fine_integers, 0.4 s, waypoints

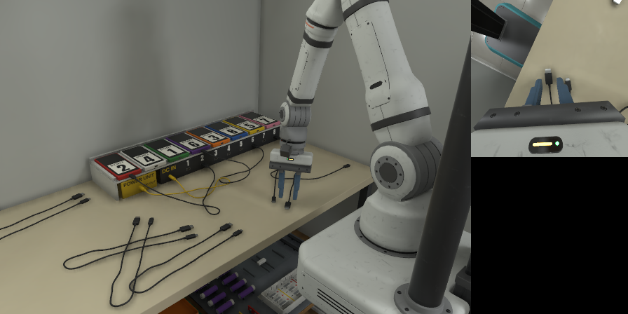R 380 -19 37, -10 15 -98, 82 58 0, 28. Base. Camera -250 708 600, 69 -58 -43, -65 -76 0
38004,-1905,3724,-13694,-26472,-1247,2793,0,0,0

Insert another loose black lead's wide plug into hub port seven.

37832,-1806,1361,-13700,-26470,-1248,2793,1,0,0
